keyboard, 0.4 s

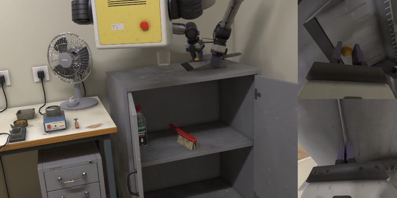R 332 366 1942, -28 96 -2, -8 0 100, 3. L 257 341 2061, 23 90 38, 85 0 -52, 30. Base. Camera 1298, -2 27 96, 100 7 0

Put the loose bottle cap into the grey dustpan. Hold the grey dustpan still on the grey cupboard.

R> x2 L> d6 f26 e1 x30
